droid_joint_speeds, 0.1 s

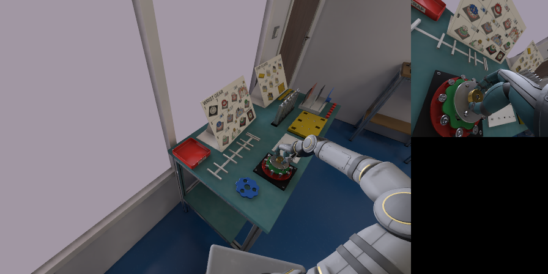R joints 57 45 56 95 -26 30 -25, 565 -67 889, -2 -3 -100, 91 42 -3, 25, tips 10 20 104, 18 58 105, 3 59 105. Torso joints 505. Base. Camera 20 174 1483, 72 15 -68, 20 -98 0

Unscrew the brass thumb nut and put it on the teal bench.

[-0.68, 0.89, 0.35, -1.61, -0.09, 2.02, -2.13, 0.87, 0.000, 0.000, 0.000, 0.000, 0.000, 0.000, 0.000, 0.000, 0.000, 0.001, 0.000, 0.000, 0.00]
